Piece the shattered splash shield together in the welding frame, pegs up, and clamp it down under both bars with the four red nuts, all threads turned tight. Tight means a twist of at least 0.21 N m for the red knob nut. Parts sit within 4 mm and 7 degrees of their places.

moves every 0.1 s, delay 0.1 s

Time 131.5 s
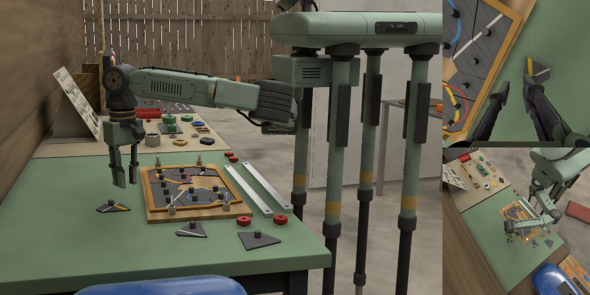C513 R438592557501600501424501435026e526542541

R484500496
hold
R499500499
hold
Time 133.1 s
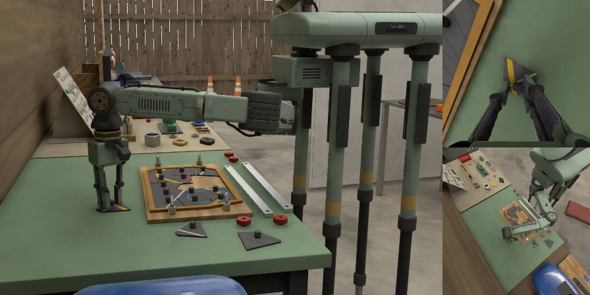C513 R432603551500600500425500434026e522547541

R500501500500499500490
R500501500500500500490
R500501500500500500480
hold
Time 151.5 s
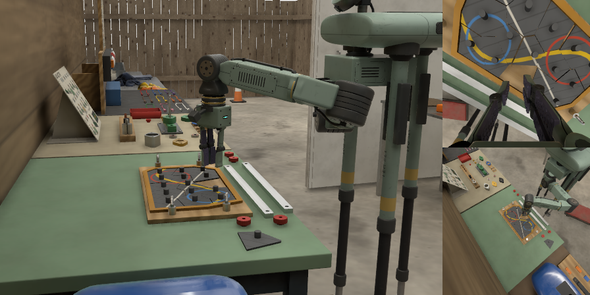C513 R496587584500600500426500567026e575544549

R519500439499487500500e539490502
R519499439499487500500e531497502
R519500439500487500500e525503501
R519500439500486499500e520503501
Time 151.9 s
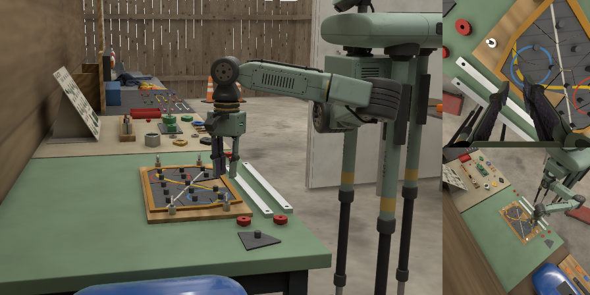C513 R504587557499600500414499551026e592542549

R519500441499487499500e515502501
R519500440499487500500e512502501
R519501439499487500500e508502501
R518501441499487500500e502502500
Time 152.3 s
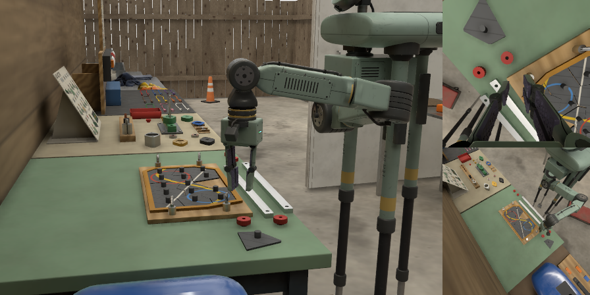C513 R513587531500600501405500533026e599543549

R516500445499488500500e498502499
R513503458499491500500e497502499
R509508470499493500500
R503511485
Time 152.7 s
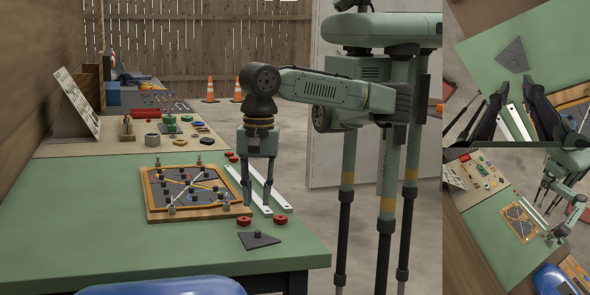C513 R520588509500600501401500517026e599544549

R500512495
R499508499
R500503500499500500500
hold
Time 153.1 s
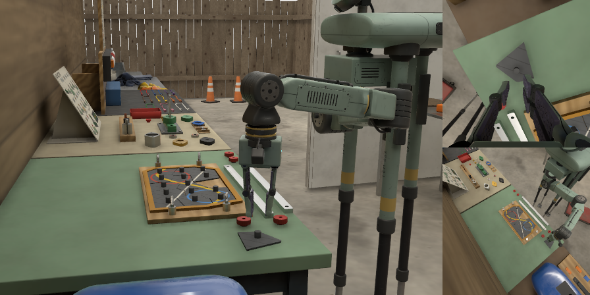C513 R520592506500600500401500515026e599547548

hold
R498506495
R497513491
R497519489
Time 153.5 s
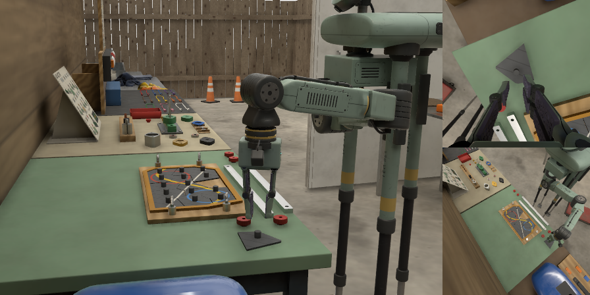C513 R520594505500600500401500515026e599547548

R498520490e496508498
R499518494e499506499
R500514498
R500508500
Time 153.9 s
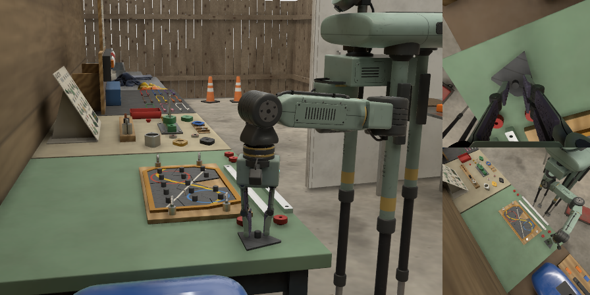C513 R519602502500600500401500515026e596551547

hold
hold
R500501500500500500490
R500501500500500500490
R500501500500500500490
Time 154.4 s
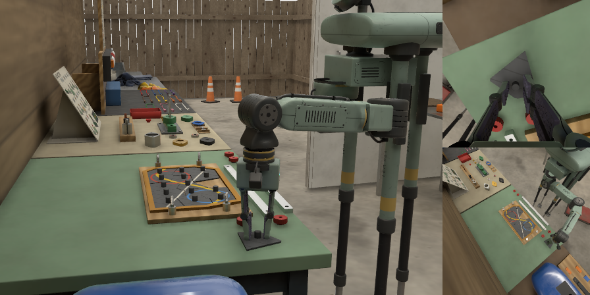C513 R519603502500600500401500515026e597552547

R500501500500500500479
hold
hold
hold
hold
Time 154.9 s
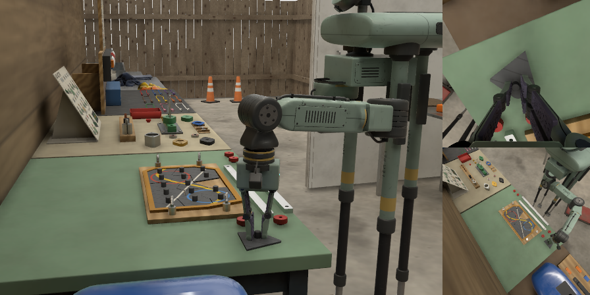C513 R519603502500600500401500515016e597552547

R500500500
hold
hold
hold
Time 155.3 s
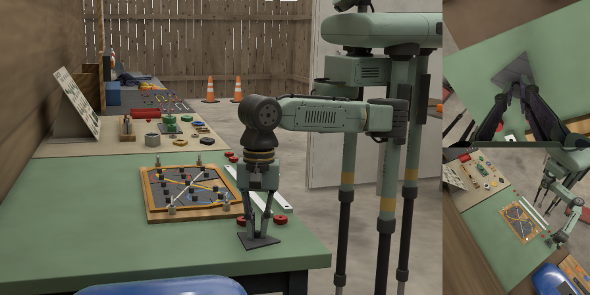C513 R519603502500600500401500515012e597552547

R500495500
R500486500
R499474503500497500500
R498465508500492500500e497480503
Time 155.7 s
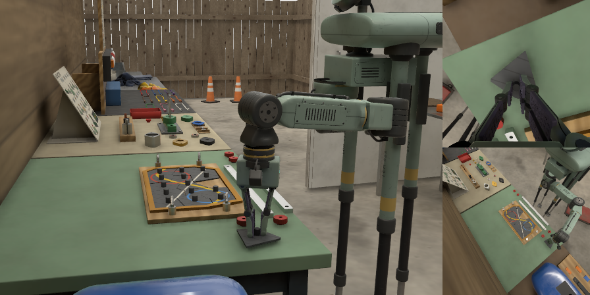C513 R519600502500600500401500515012e597551547

R495466516500483500500e498478504
R492475527500471500500e501482504
R489485536500462500500e504486504
R488494540501458500500e503489503
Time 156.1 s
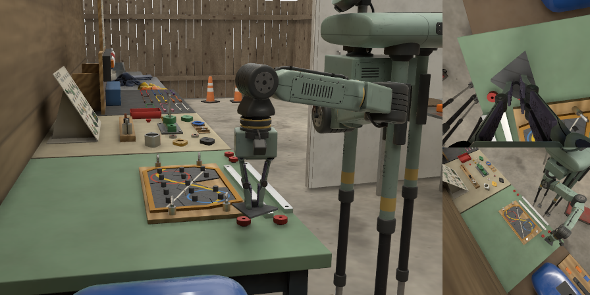C513 R517587509500600499401500488012e597543549

R488499541501455500500e501489503
R487501542501454500500e501488504
R487500543501455500500e498487504
R487500543501455501500e497485505
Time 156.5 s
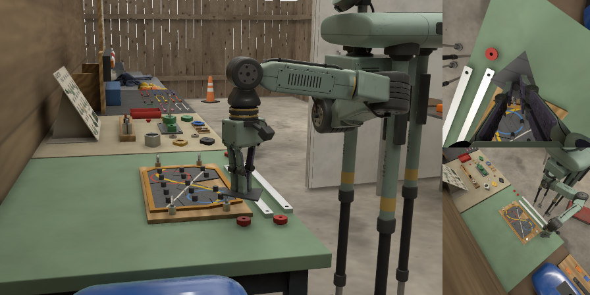C513 R512585527500600499428499430012e598537551

R487500542501455501500e496487504
R488500541501455500500e492497500
R487500543501455500500e489500499
R487501543500454500500e487502498
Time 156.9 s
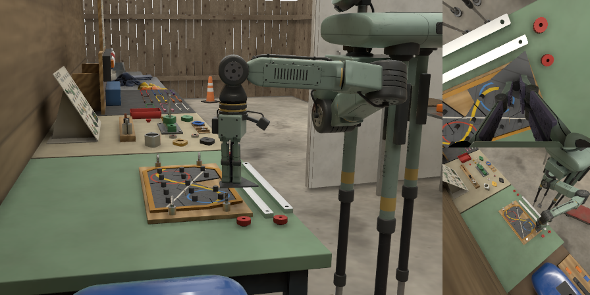C513 R506585545500600499488499401012e596532552

R487500543500454500500e485499499
R487500541501455501500e484500499
R487500542501454501500e482499500
R487500541501455500500e479500500
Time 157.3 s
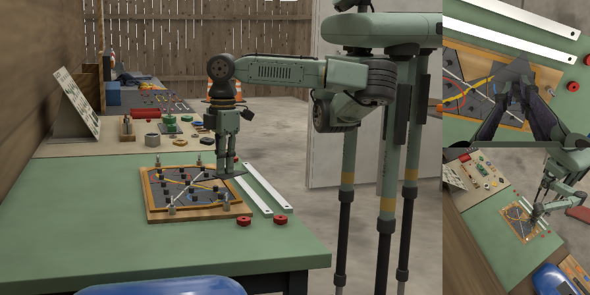C513 R500585564500600499554499416012e589532552

R488500540501457500500e477504499
R489500538500459500500e478502500
R491506530500467500500e482497502
R494514519501479500500e489502500
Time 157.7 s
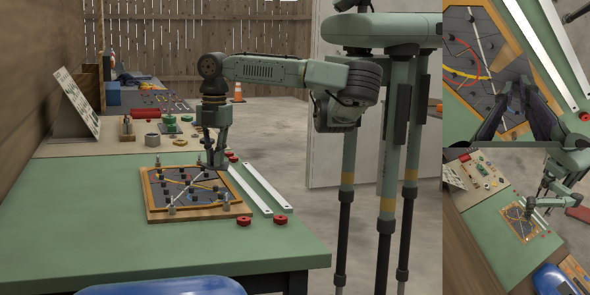C513 R495585582500600499594500467012e580532552

R497520510501488501500e493516495
R499520504500495501500e495523493
R500515501
R500507499500500500500
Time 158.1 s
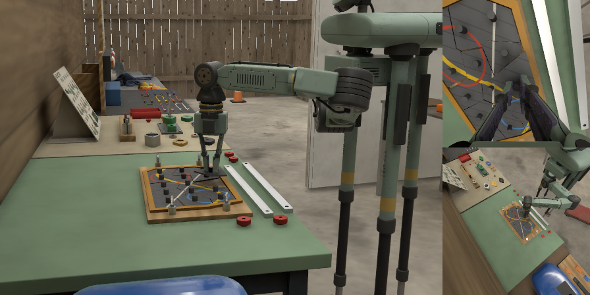C513 R493593588500600500599500487012e576537551

hold
R500500500
hold
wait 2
R500503499
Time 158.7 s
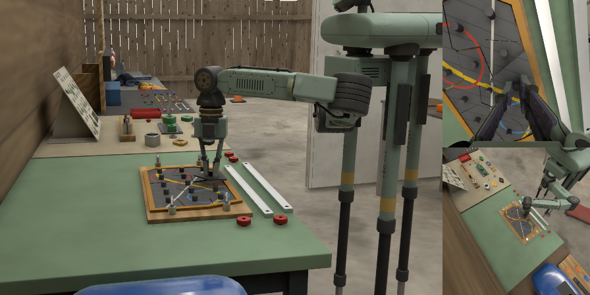C513 R493595588500600500599500487012e575539550

R499506498500501500500
R499508498
R500508499500501500500
R500507500
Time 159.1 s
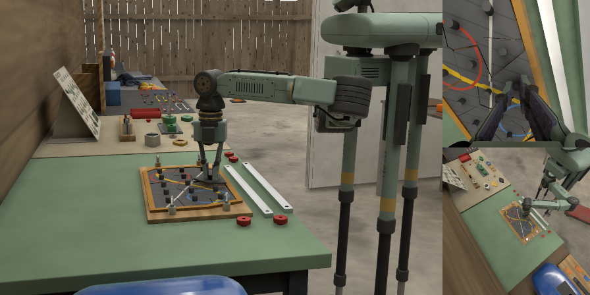C513 R493597587500600500599500487012e575540550

R500506500
R500504500
hold
hold
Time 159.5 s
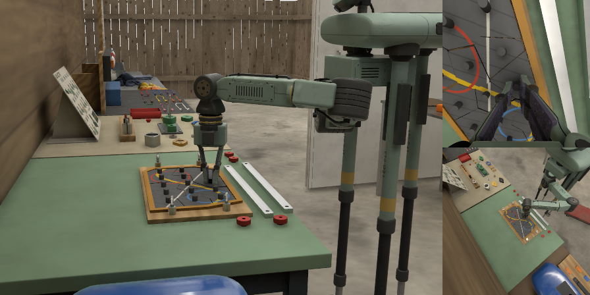C513 R493600587500600500599500486012e575541549

R500500499
hold
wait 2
R500500500500500500514
hold
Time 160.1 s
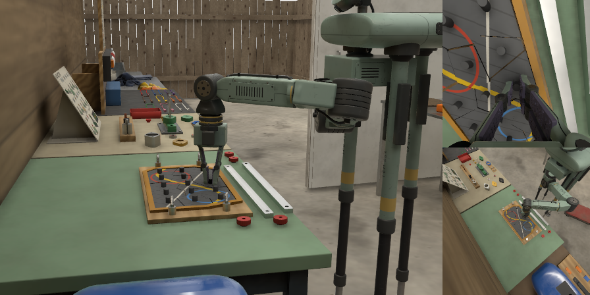C513 R493600587500600500599500486012e575542549

hold
hold
hold
hold
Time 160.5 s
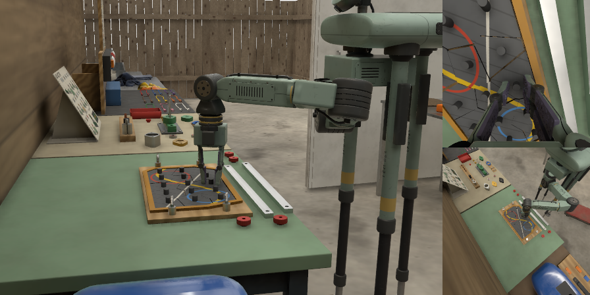C513 R493600587500600500599500486026e575542549

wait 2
R500491500500500500512
R500482501
R504475501500499500500e503486504
R510473502500497500500e509484504
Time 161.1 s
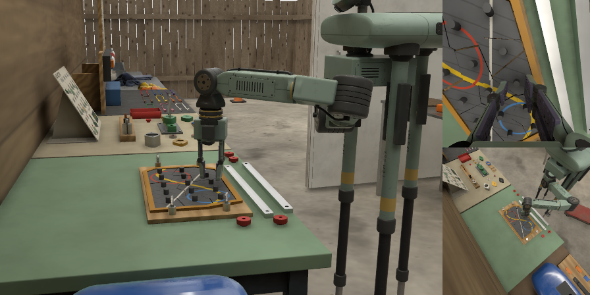C513 R493595587500600500599500486036e575540550

R524480505500494500500e521488502
R539492509500490500500e534492501
R551498511500486500500e546495502
R556500512501485499500e551496505
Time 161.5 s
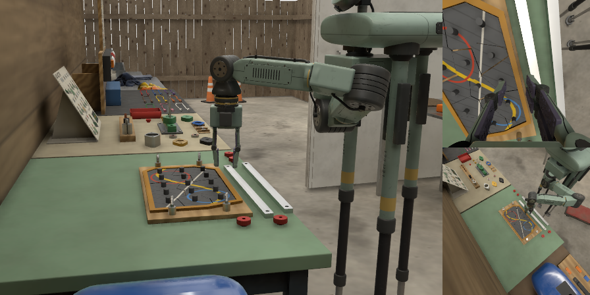C513 R506588590499600499600501498038e585535551

R554500512501486499500
R545500510500488499500
R529501506500492499500
R515501503501496499500
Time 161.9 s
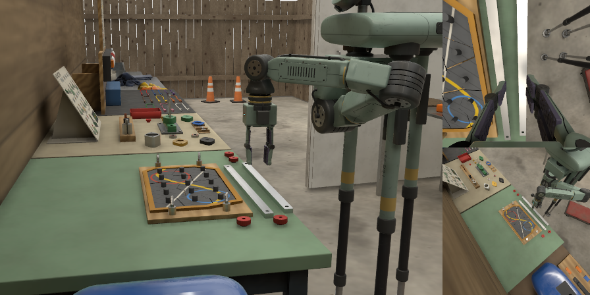C513 R527587594499600499598501518038e606533554

hold
hold
R500500501
hold
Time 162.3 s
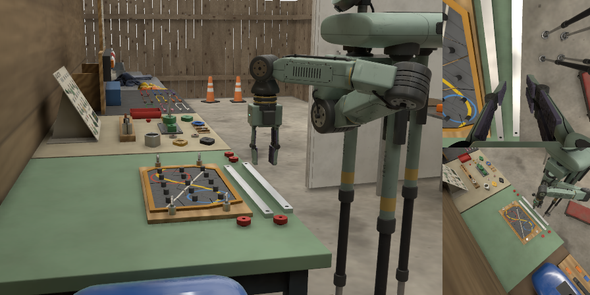C513 R529588595500600500598500520038e610534554

hold
hold
R500507500
R500515500
R500519499
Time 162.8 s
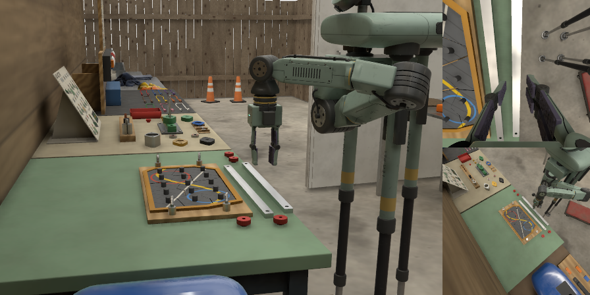C513 R530589595500600500598500520038e610534554

R500521499
R499522500e499506498
R499522500e499505498
R500518500
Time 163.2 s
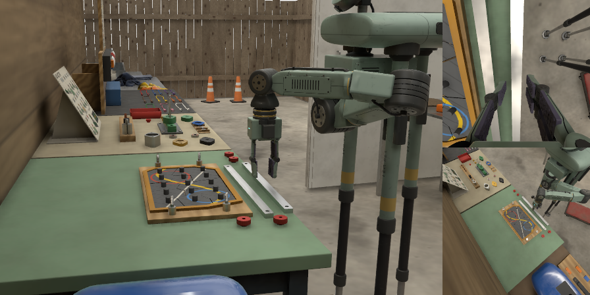C513 R529598595500600500598500520038e609538553

R501513501
R500507500
R500502500
hold
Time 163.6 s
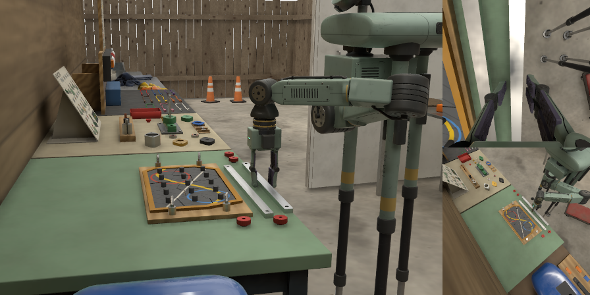C513 R529604595500600500598500519038e609540552

hold
R500501500500500500462
hold
hold
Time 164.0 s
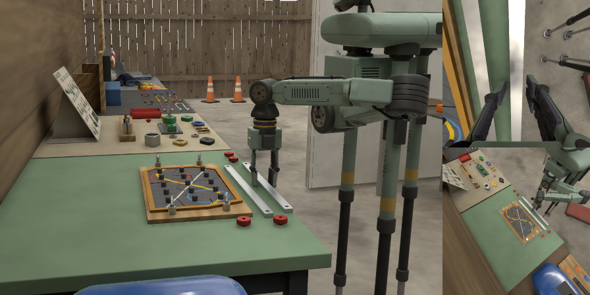C513 R530604595499600500598501519038e609540552

hold
hold
R500501500
hold
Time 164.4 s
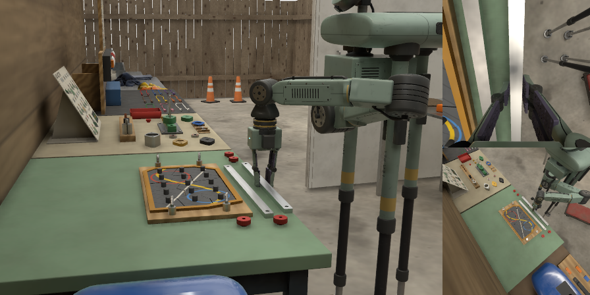C513 R529604595499600500598501519022e609540552

hold
R500500500
R500492500
R500481500
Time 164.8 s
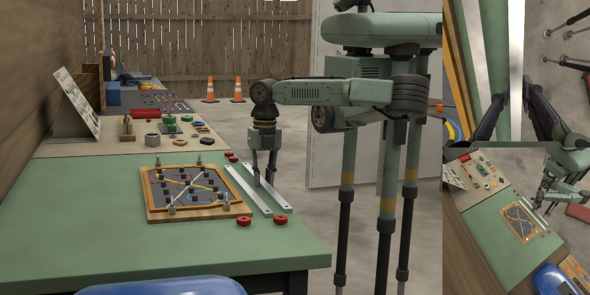C513 R529604595499600500598501519021e609540552

R499468499
R497460499
R488465498
R477476495e477484501
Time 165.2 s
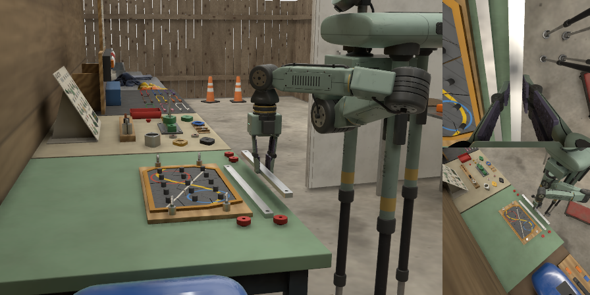C513 R529592595499600500598501519021e610536554

R462487492e464486498
R449495490e452494495
R444499488e444511491
R445500488e447513494
